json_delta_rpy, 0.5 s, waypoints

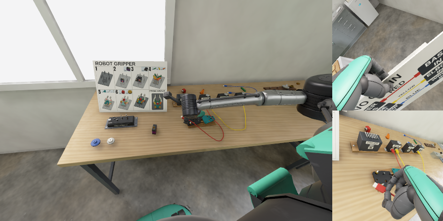R 426 -292 90, 9 3 -100, 50 -86 1, 0, tips 17 39 107, 19 51 108, 6 45 63, -10 42 57, -22 42 51. L 104 623 380, -7 -14 -99, -45 -88 15, 0, tips 13 -38 124, 17 -51 126, 4 -51 124, -12 -49 122, -27 -53 109. Base. Camera 111 -32 532, 66 -29 -69, -38 -93 3

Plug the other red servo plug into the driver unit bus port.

{"right": {"position": {"x": 37.9, "y": -36.2, "z": 29.2}, "rotation": {"roll": -0.8, "pitch": -1.8, "yaw": -22.1}, "thumb": {"thumb_x": 1.0, "thumb_y": 4.0, "thumb_z": -1.9}, "index": {"index_x": 1.0, "index_y": -4.0, "index_z": -2.9}, "middle": {"middle_x": 0.0, "middle_y": -0.5, "middle_z": 1.5}, "ring": {"ring_x": 0.1, "ring_y": 0.7, "ring_z": 0.8}, "little": {"little_x": 0.9, "little_y": -0.3, "little_z": 1.2}}, "left": {"position": {"x": 0.1, "y": -0.3, "z": 1.0}, "thumb": {"thumb_x": 2.6, "thumb_y": -20.0, "thumb_z": -7.7}, "index": {"index_x": 3.0, "index_y": 16.0, "index_z": -6.3}, "middle": {"middle_x": -0.5, "middle_y": 2.7, "middle_z": -0.9}, "ring": {"ring_x": -0.1, "ring_y": 1.4, "ring_z": -0.6}}, "base": {"forward": 0.1, "left": 0.0, "turn_left": 0.0}}
